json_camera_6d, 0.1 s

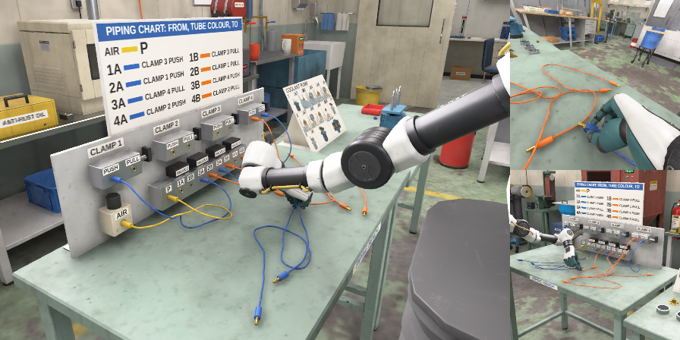R 119 87 1114, 2 63 77, 100 2 -4, 1, tips 16 35 124, 16 59 125, 7 43 70, -10 41 62, -21 40 56. Base. Camera 528, 1 -92 -38
{"arm": {"position": [0.119, 0.087, 1.114], "rotation": [0.042, -0.773, 0.633, 0.999, 0.022, -0.039], "gripper": 0.001, "thumb": [0.016, 0.035, 0.124], "index": [0.016, 0.059, 0.125], "middle": [0.007, 0.043, 0.070], "ring": [-0.010, 0.041, 0.062], "little": [-0.021, 0.040, 0.056]}, "base": [0.000, 0.000, 0.000]}

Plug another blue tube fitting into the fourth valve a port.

{"arm": {"position": [0.119, 0.086, 1.114], "rotation": [0.042, -0.773, 0.633, 0.999, 0.022, -0.039], "gripper": 0.000, "thumb": [0.017, 0.044, 0.121], "index": [0.017, 0.051, 0.123], "middle": [0.007, 0.043, 0.067], "ring": [-0.010, 0.041, 0.059], "little": [-0.021, 0.040, 0.055]}, "base": [0.000, 0.000, 0.000]}
